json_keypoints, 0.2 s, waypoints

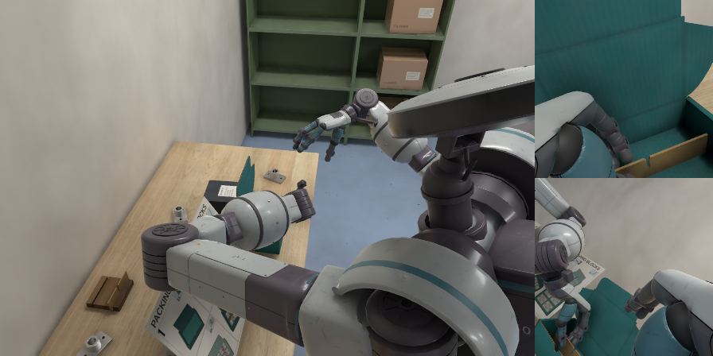R 607 -445 225, 17 54 -83, 38 74 56, 119, tips 21 -14 152, 30 128 154, 6 130 154. L 639 -195 43, 20 -27 -94, -88 -46 -5, 14, tips 22 -40 153, 30 -75 155, 5 -75 155. Base. Camera 8 563 1018, 49 -62 -61, -79 -62 -1
{"right": {"points": [586.4, -509.2, 324.3, 581.1, -496.3, 186.3, 633.4, -393.5, 263.8], "thumb": [21.3, -13.7, 151.6], "index": [29.8, 127.7, 154.2], "middle": [5.9, 130.1, 154.2]}, "left": {"points": [615.8, -162.3, 156.2, 624.2, -203.1, 42.4, 654.7, -187.1, 44.1], "thumb": [21.9, -40.3, 152.8], "index": [30.1, -75.1, 154.6], "middle": [5.5, -75.3, 154.6]}, "base": [0.0, 0.0, 0.000]}

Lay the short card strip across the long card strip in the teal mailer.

{"right": {"thumb": [21.3, -11.7, 152.6], "index": [30.8, 127.7, 154.2], "middle": [6.0, 129.1, 154.2]}, "left": {"points": [615.9, -162.2, 156.2, 623.7, -203.3, 42.3, 655.2, -186.8, 44.1], "thumb": [20.9, -39.3, 152.8], "index": [30.1, -76.1, 154.6], "middle": [5.5, -75.9, 154.7]}, "base": [0.0, 0.2, 0.000]}
